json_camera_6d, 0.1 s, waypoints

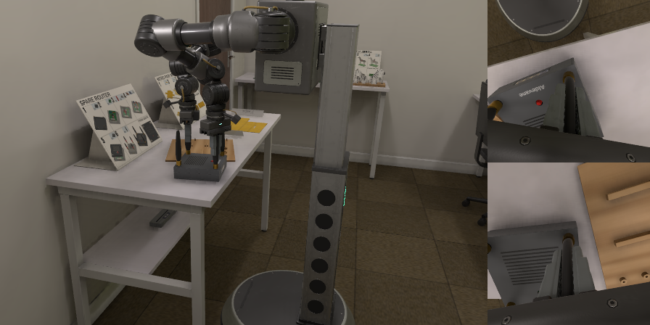R -220 -95 1666, -2 94 34, 1 -34 94, 11. L -102 -40 1522, -3 94 34, -68 23 -69, 11. Base. Camera 596, 2 -94 -34
{"right": {"position": [-0.220, -0.095, 1.666], "rotation": [-1.000, -0.024, 0.003, 0.011, -0.339, 0.941], "gripper": 0.011}, "left": {"position": [-0.102, -0.040, 1.522], "rotation": [0.731, 0.251, -0.634, -0.682, 0.234, -0.693], "gripper": 0.011}, "base": [0.000, 0.000, 0.000]}

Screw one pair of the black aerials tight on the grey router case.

{"right": {"position": [-0.220, -0.095, 1.666], "rotation": [-1.000, -0.019, -0.007, -0.001, -0.343, 0.939], "gripper": 0.034}, "left": {"position": [-0.102, -0.039, 1.522], "rotation": [0.741, 0.246, -0.625, -0.671, 0.237, -0.702], "gripper": 0.034}, "base": [0.000, 0.000, 0.000]}
